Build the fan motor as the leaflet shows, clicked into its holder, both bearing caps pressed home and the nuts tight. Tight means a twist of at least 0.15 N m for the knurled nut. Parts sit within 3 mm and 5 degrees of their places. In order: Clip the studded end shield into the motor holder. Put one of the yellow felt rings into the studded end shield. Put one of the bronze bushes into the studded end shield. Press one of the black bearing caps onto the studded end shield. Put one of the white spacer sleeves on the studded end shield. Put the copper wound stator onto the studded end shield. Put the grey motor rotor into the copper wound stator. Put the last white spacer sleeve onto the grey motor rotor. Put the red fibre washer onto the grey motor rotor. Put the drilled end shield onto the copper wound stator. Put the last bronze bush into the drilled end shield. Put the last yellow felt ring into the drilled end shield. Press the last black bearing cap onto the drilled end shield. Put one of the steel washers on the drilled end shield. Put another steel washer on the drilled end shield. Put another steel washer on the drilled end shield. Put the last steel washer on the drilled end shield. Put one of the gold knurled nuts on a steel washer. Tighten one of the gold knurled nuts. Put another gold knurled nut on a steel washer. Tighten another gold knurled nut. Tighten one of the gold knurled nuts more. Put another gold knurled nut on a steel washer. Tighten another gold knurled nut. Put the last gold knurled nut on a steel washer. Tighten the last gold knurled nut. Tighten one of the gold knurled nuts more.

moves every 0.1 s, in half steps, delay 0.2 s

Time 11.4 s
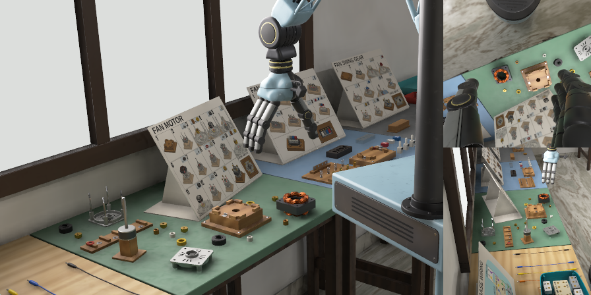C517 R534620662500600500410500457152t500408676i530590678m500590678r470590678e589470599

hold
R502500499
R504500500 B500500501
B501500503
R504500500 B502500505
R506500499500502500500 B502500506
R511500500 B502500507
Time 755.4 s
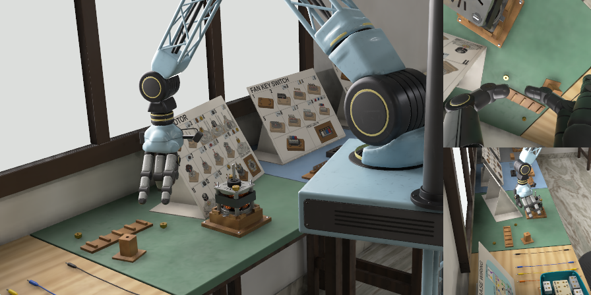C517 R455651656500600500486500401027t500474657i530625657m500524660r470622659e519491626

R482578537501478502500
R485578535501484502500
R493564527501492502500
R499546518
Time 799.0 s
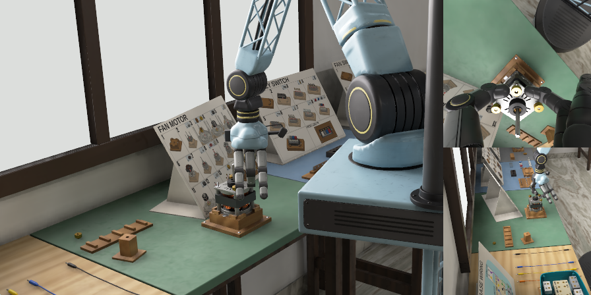C517 R512653669500600500514500401025t500474658i530623659m500523660r470624658e555481635

R500500500500472500500
R499500498500494500500i500503497r500503497
hold
hold
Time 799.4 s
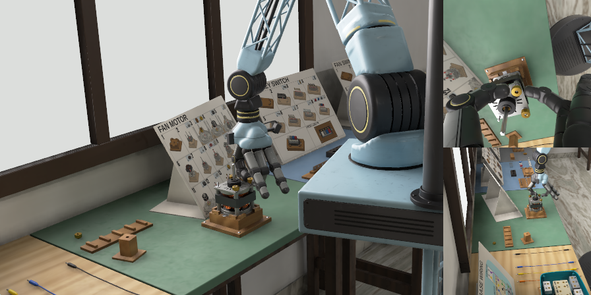C517 R512653669500600500548500412025t500475658i530622659m500523660r470621660e558482637

Rt500503500i500502498m500496500r500503497
Rt500505500m500495500
Rm500495500
Rt500499500i500503497m500495500
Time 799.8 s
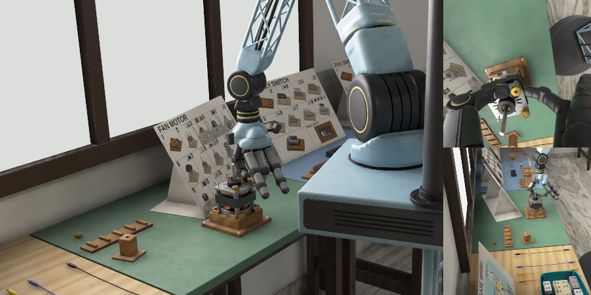C517 R513653669500600500548500412020t500477658i530621660m500520660r470621660e558482637

R500500500m500495500
Rt500501499m500498498
Rt500504498i500501499m500495497r500501499
Rt500506497i500496503m500492495r500496503
R498500501500518500500i500493505r500493505
R500498500500550500500t500506498i500493505m500490496r500493505
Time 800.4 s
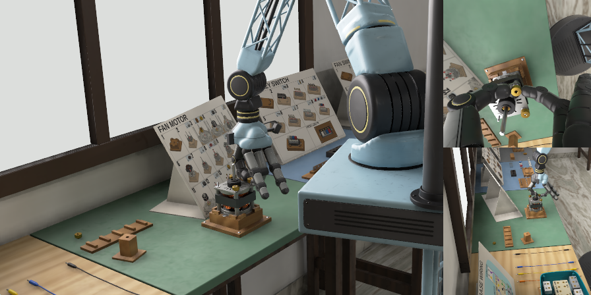C517 R513653669500600500548500412016t500478657i530619662m500517660r470620662e557482637

R500498500500572500500i500496502r500496503
R500498500500580500500
R500500500500580500500i500502499r500501499
R500500500500580500500
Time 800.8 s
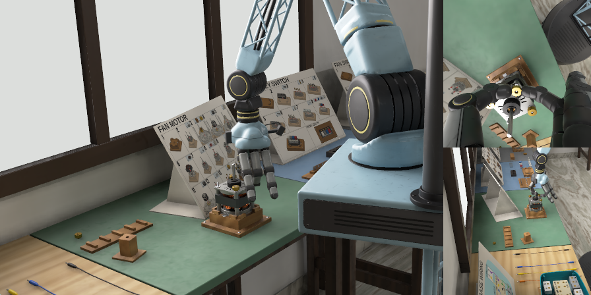C517 R512653669500600500510500401015t500478657i530605672m500516660r470607671e552481633

R500498500500562500500
R500498500500530500500
hold
hold
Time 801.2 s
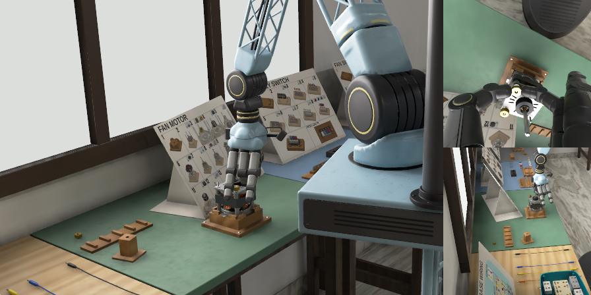C517 R512653669500600500461500408015t500479657i530607671m500516660r470604673e548480631

Rt500504498m500493496r500503498
Rt500501500i500501500m500497499r500501499
Rt500499500i500499500m500501500r500501500
Ri500501500
Rt500499500i500499501
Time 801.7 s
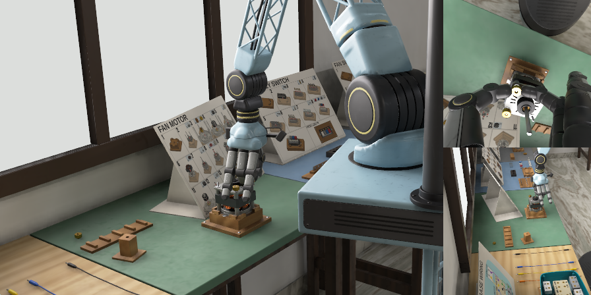C517 R512653669500600500460500408016t500478658i530607671m500517660r470601674e548480631

Rt500499500i500501500m500501500r500501500
Rt500497500i500502499m500504500r500502499
Rt500495499m500505499r500502499
Rt500496500i500502498r500503498
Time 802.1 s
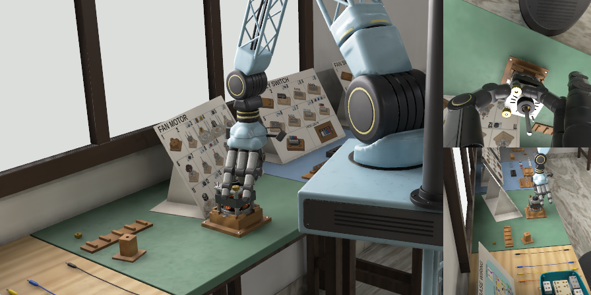C517 R512653669500600500460500408019t500477658i530608670m500519661r470604673e548480631

Rt500499500i500508494m500502500r500509494
R500500500500494500500t500501500i500507495r500511492
R500500500500466500500i500515488r500508494
R500500500500436500500i500510492r500511491
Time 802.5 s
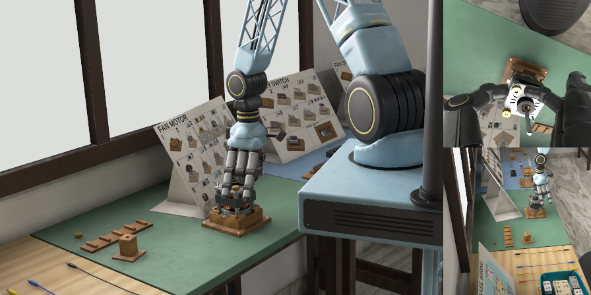C517 R512653669500600500461500408027t500473657i530610669m500523660r470609669e548480631

R500500500500422500500i500509493r500511491e524504515
R500500500500420500500t500501501i500505496
R499500498500420500500i500504496r500509492
R500500500500426500500r500505496
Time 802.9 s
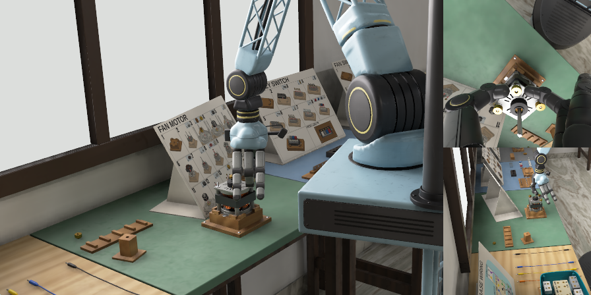C517 R512653669500600500507500400026t500474657i530622660m500523660r470618663e553481634

R500500500500454500500r500504496
Rr500502498
hold
R500500500
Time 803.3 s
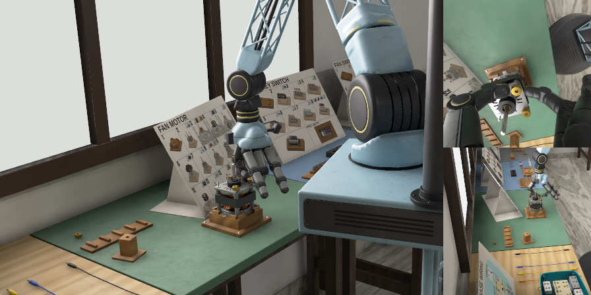C517 R512653669500600500549500413025t500475658i530624657m500523660r470624658e558482637

Rt500502500m500498500
Rt500505500m500495500
Rm500495500
Rt500504500m500495500
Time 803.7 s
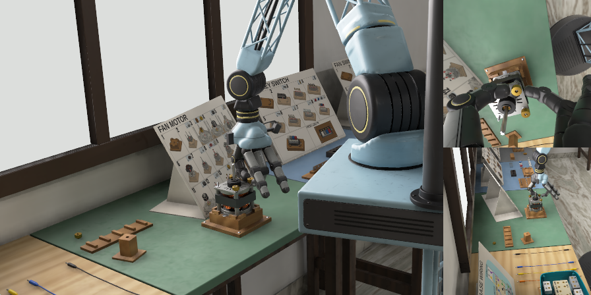C517 R512653669500600500548500412021t500477658i530625657m500521660r470625657e557482637

Rt500498500m500495500
Rt500500499m500498499
Rt500502498i500496503m500495497r500496503
Rt500506497i500493506m500493495r500493506
R500500500500506500500t500506497i500492506m500492495r500493506
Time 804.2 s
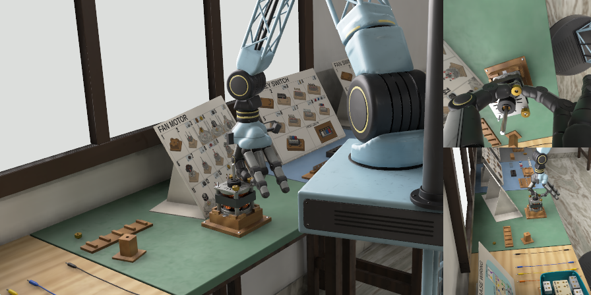C517 R512653669500600500548500412016t500478658i530623658m500517660r470624658e557482637

R500500500500534500500t500506497i500492506m500491496r500492506
R500500500500562500500i500492506r500492506
R500498500500578500500i500492505r500492506
R502498499500580500500i500492505r500492505
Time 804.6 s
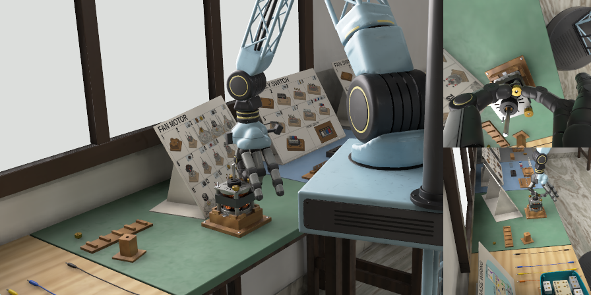C517 R512653669500600500525500403014t500479657i530614665m500516659r470614665e555481635

R502500499500580500500i500492505r500492505
R502500499500574500500i500492504r500492505
R502498499500546500500i500492504r500492504
Ri500493504
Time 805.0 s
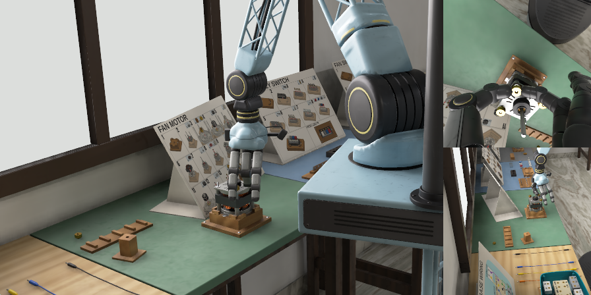C517 R512653669500600500467500406014t500479657i530604671m500516659r470604672e548480631

hold
Ri500495503r500496502
Rt500504498i500498501m500493497r500497501
Rt500501499i500501499m500498499r500499500
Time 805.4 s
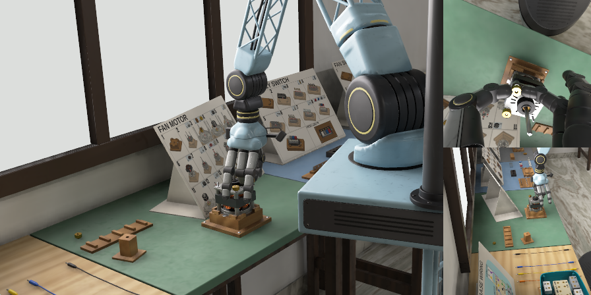C517 R512653669500600500460500408014t500479657i530596675m500516660r470598675e548480631

Rt500499500i500503498m500501500r500502499
Rr500503499
Rt500499500
Rt500499500m500501500
R500500500t500497500m500503500
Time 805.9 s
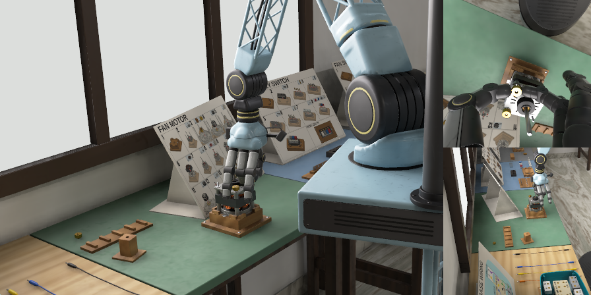C517 R512653669500600500460500408018t500477657i530598674m500518660r470599675e548480631

Rt500496500m500504500
Ri500501500r500501499
Rt500499500i500512494m500502500r500513492
R500500500500496500500i500515491r500518489
R500500500500468500500i500516489m500501500r500519487
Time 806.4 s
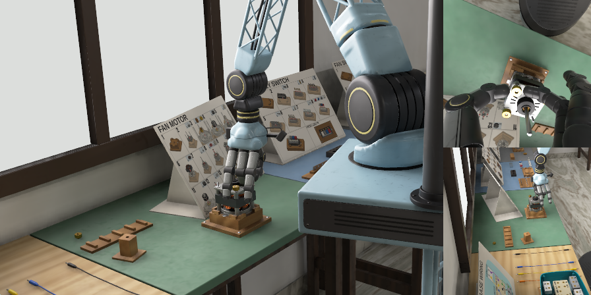C517 R512653669500600500461500408025t500474657i530602673m500522660r470602673e548480631

R500500500500436500500i500514490r500512491
R500500500500422500500r500508493
R500500500500420500500i500507495r500505496e527504516
R500500500500420500500
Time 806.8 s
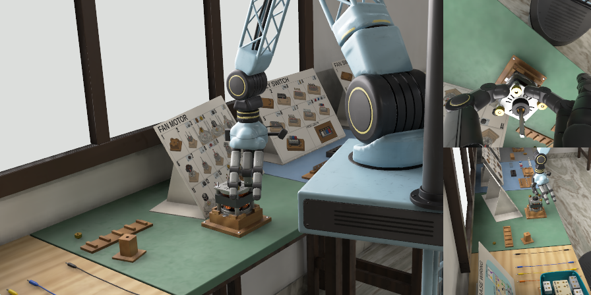C517 R513653669500600500499500400025t500474657i530621660m500523660r470621660e552481634

R499500498500426500500r500502499
R500500500501454502500
Ri500501499
hold
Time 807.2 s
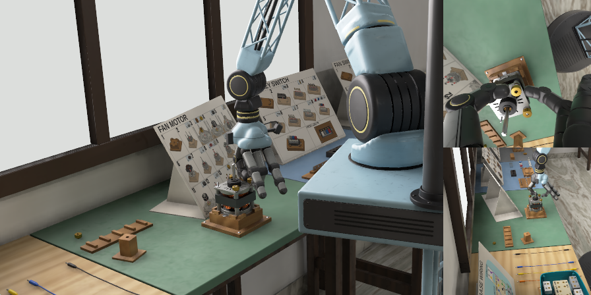C517 R513653669500600500547500412025t500474657i530623658m500523660r470625656e558482637

hold
Rt500502501m500498500
Rt500505501m500495500
Rt500505500m500495500
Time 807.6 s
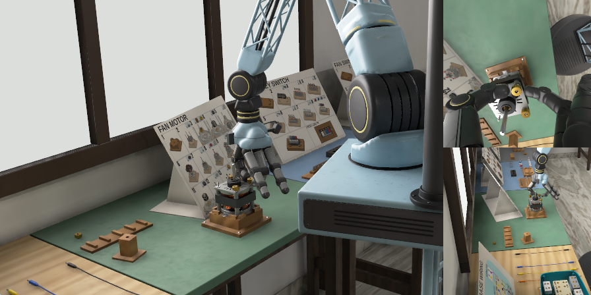C517 R512653669499600500548501412025t500475658i530623659m500523660r470625657e558482637

Rt500504500m500495500
Rt500499500m500495500
Rt500500499i500501499m500497498r500499501
Rt500503497i500498502m500494496r500496503
Rt500506497i500494505m500492495r500492507
R500500500500504500500i500491507r500493506
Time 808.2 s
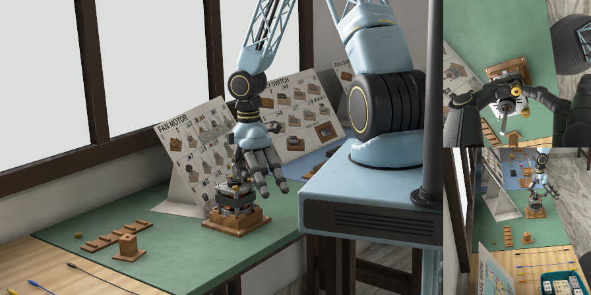C517 R512653669499600500547501412017t500477658i530622660m500517660r470623659e558482637

R500500500500532500500t500506498i500491507m500491496r500492506
R500498500499564498500i500494504r500491506
R500498500499578498500r500493505
R500500500500580500500i500498501m500491496r500492505
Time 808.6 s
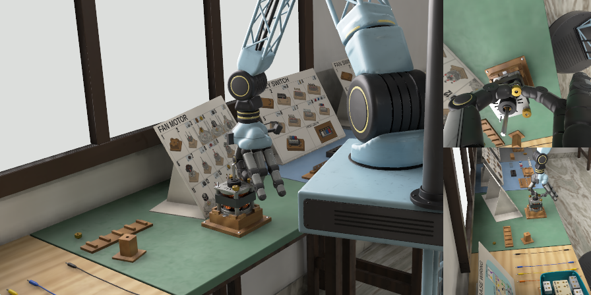C517 R512653669499600500532500405015t500479657i530611668m500517659r470614666e555481635

R500500500500580500500i500495503r500492505
R500498500500574500500
R500498500500546500500i500495503r500495503
hold
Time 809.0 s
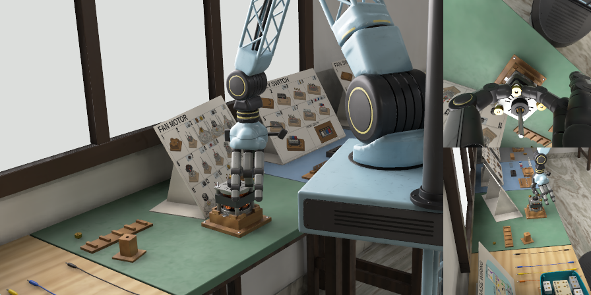C517 R512653669500600500473500404015t500479658i530606671m500516660r470604672e548480631

Ri500497502r500497501
hold
R502500499500500500500t500504498m500493497
Rt500501499i500500499m500498499r500501500
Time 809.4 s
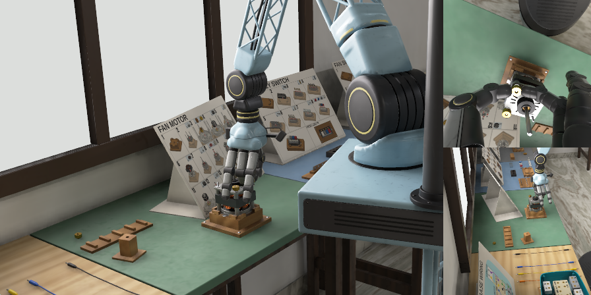C517 R512653669500600500460500408015t500479658i530602673m500516660r470600674e548480631

Rt500499500i500501499m500501500
Ri500502499r500501500
Rt500499500
Rt500499500m500501500
Rt500497500m500503500
